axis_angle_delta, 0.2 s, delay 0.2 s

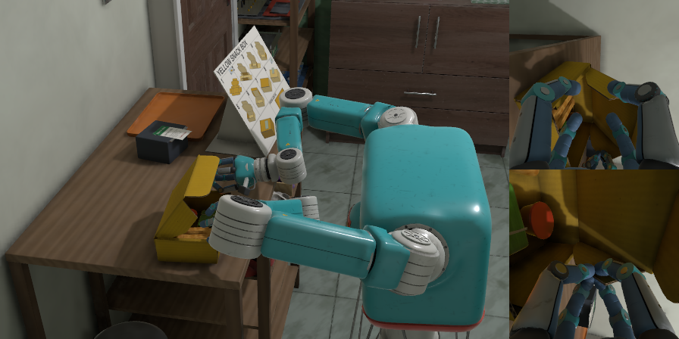R 527 -125 110, 98 5 -20, 18 -69 71, 0, tips 0 -8 120, 9 0 122, 0 5 122, -5 0 122. L 469 86 112, 96 -5 -28, 23 70 67, 46, tips 0 29 123, 29 0 123, 0 -30 123, -30 0 123. Base. Camera 158 1238 953, 15 -85 -51, -99 -17 -2

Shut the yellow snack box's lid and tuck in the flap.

right position: 0.0 0.0 -0.1; rotation: 0.34 0.60 -0.73 0.1; gripper: 0.0; thumb: 0.0 1.4 -0.9; index: -2.9 0.5 -2.3; middle: -0.1 -3.5 -3.8; ring: 3.5 0.4 -3.7
left position: 1.5 6.2 0.8; rotation: -0.13 0.99 0.01 18.6; gripper: 4.7; thumb: 0.0 0.0 0.0; index: 0.0 0.0 0.0; middle: 0.0 -0.1 0.0; ring: 0.0 0.0 0.0
base: 0.0 0.0 0.0
